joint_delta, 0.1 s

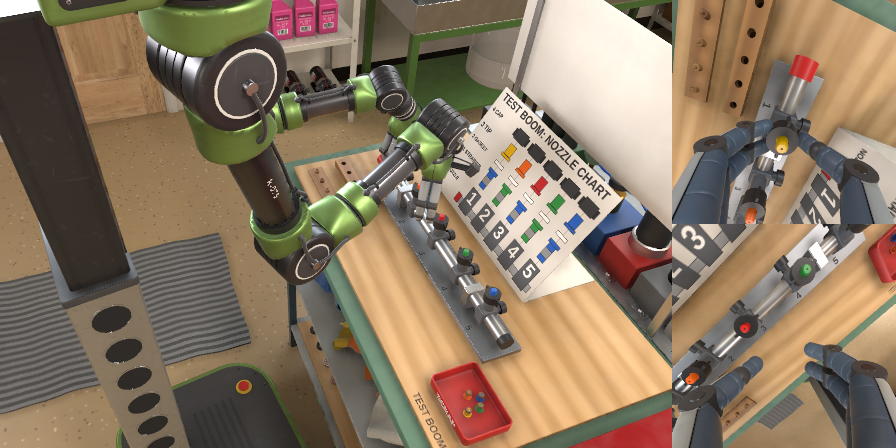R joints -12 10 101 17 -85 149, 532 -107 1050, -11 -11 -99, -69 -70 15, 44, tips 0 -32 146, 12 30 146, -12 30 147. L joints -13 15 82 -15 -60 -156, 618 118 987, -1 0 -100, 99 13 -1, 24, tips 0 21 145, 12 -20 147, -12 -20 147. Torso joints 816. Base. Camera -94 -806 1904, 36 61 -70, 88 -48 3

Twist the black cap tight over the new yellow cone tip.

R487465556494483518547t500474500i500527500m500527500 L501500501501500498505t500503500i500497500m500497500 B500500500
